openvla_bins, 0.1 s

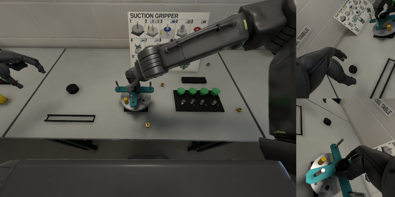R -59 -52 468, 0 54 84, -65 -64 41, 21, tips 13 16 104, 13 63 106, 5 38 53, -8 34 48, -18 34 43. L -398 -72 367, 0 54 84, -42 76 -49, 64, tips 12 -1 105, 20 -78 105, 5 -78 105, -9 -34 56, -18 -33 50. Base. Head 0 57. Camera 493, 0 -54 -84

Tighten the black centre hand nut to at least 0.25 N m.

128 127 128 127 107 98 74 128 126 128 129 130 128 128 128 128 128 128 128 128 128 128 128 128 128 128 128 128 204 128 128 128 128 128 128 128 128 128 128 128 128 128 128 128 128 128 128 128 128
